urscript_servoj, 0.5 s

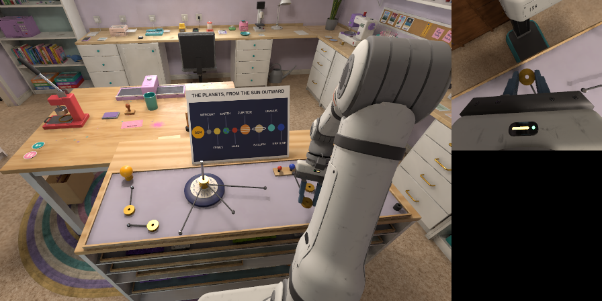R joints 26 24 117 -2 69 -2, 370 -163 82, -46 19 -87, 39 92 0, 33. Torso joints 520. Base. Camera 7 140 658, 73 -8 -67, -11 -99 0
servoj([0.4623, 0.4226, 2.0391, -0.0382, 1.1975, -0.0426])
rq_move(179)
set_torso([0.520])
set_base([0.000, 0.000, 0.0000])

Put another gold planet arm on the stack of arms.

servoj([0.3536, 0.3235, 2.0228, 0.1729, 1.2930, 0.2515])
rq_move(255)
set_base([0.000, 0.000, 0.0001])
